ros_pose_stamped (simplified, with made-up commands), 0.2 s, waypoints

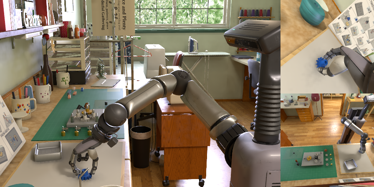R 544 -141 33, 0 0 -100, 100 -7 0, 32, tips 12 17 104, 20 62 105, 5 61 105, -8 34 55. Base. Camera 429 778 496, -6 -97 -23, -100 6 0
pose: {position: {x: 0.5443, y: -0.1409, z: 0.0327}, orientation: {x: 0.730, y: 0.684, z: -0.001, w: 0.000}}
gripper: {position: 0.0322}
thumb: {thumb_x: 0.0125, thumb_y: 0.0170, thumb_z: 0.1045}
index: {index_x: 0.0198, index_y: 0.0620, index_z: 0.1049}
middle: {middle_x: 0.0052, middle_y: 0.0614, middle_z: 0.1052}
ring: {ring_x: -0.0084, ring_y: 0.0336, ring_z: 0.0551}
base: {forward: 0.0000, left: 0.0000, turn_left: 0.000}

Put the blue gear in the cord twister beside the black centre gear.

pose: {position: {x: 0.5443, y: -0.1409, z: 0.0328}, orientation: {x: 0.730, y: 0.684, z: -0.001, w: 0.000}}
gripper: {position: 0.0306}
thumb: {thumb_x: 0.0125, thumb_y: 0.0194, thumb_z: 0.1045}
index: {index_x: 0.0198, index_y: 0.0600, index_z: 0.1049}
middle: {middle_x: 0.0052, middle_y: 0.0590, middle_z: 0.1052}
ring: {ring_x: -0.0084, ring_y: 0.0336, ring_z: 0.0552}
base: {forward: 0.0000, left: -0.0001, turn_left: 0.000}
